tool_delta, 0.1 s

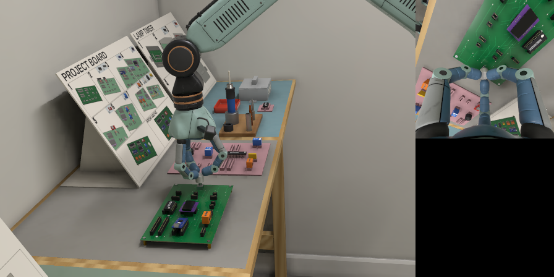R -56 460 996, 4 100 -5, -100 5 9, 11, tips 0 -15 133, 11 6 133, -12 6 133. Camera 1354, -3 36 93, 100 8 0

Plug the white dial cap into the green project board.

R500499500500500500489t500503499i495497497m505497497
